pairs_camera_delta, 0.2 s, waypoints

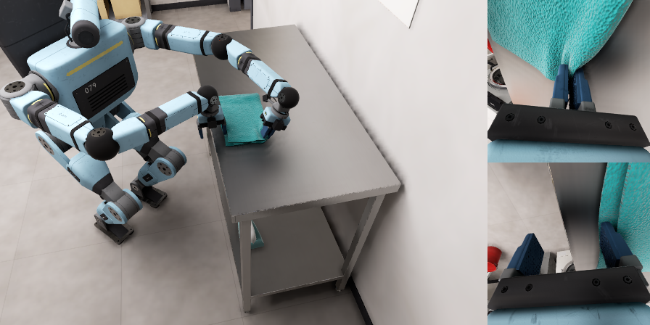R -122 -122 1441, 5 68 73, 98 -19 11, 80. L 85 -112 1406, -43 69 59, 88 16 46, 7. Camera 1887, -1 -68 -73

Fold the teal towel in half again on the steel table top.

R: position x=+0 y=+1 z=+1 rotation rx=-0.1 ry=-0.5 rz=+0.4 grip=+1 | L: position x=+5 y=+1 z=+4 rotation rx=+0.0 ry=+0.0 rz=+0.2 grip=+11
